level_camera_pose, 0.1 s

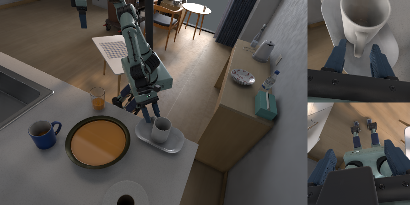R -319 431 998, 0 100 0, -34 0 94, 94. L 96 639 548, 41 70 -58, -82 0 -58, 46. Camera 710, 11 70 71, 99 -15 0
R420608500500600500466500594094 L524660387541570442418500442046

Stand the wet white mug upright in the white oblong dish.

hold
